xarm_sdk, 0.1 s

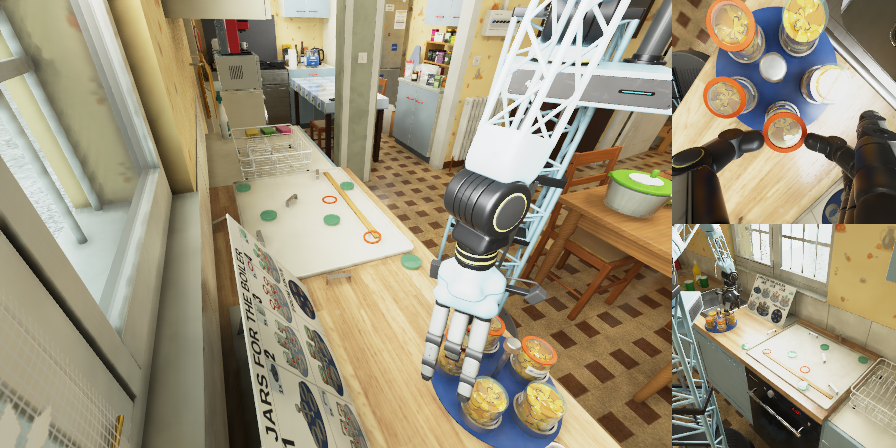R 705 -82 105, 3 13 -99, 99 -12 1, 48, tips 0 -36 158, 30 105 172, 0 35 161, -30 95 177. Camera 1113 -154 589, -75 -34 -57, -43 90 2
arm.set_servo_cartesian([704.8, -81.8, 105.3, 179.2, -7.6, 83.0])
arm.set_gripper_position(266)
arm.move_thumb(0.0, -36.0, 157.8)
arm.move_index(30.3, 105.3, 172.1)
arm.move_middle(0.0, 35.0, 160.9)
arm.move_ring(-30.3, 94.5, 176.7)

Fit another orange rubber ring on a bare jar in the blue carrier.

arm.set_servo_cartesian([701.9, -82.3, 94.4, 179.3, -4.6, 82.7])
arm.set_gripper_position(185)
arm.move_thumb(0.0, -32.6, 156.4)
arm.move_index(30.3, 108.9, 169.9)
arm.move_middle(0.0, 28.8, 158.8)
arm.move_ring(-30.3, 94.4, 176.8)
